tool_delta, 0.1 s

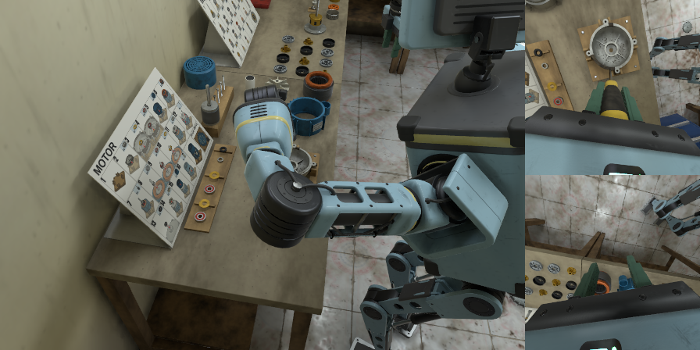R 414 697 1185, 0 100 0, 25 0 -97, 50. L 42 745 761, 18 95 25, 80 0 -60, 29. Base. Camera 927, 0 74 67, 100 -1 0

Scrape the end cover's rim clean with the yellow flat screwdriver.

R500500500 L507522501508500481471 B500500500
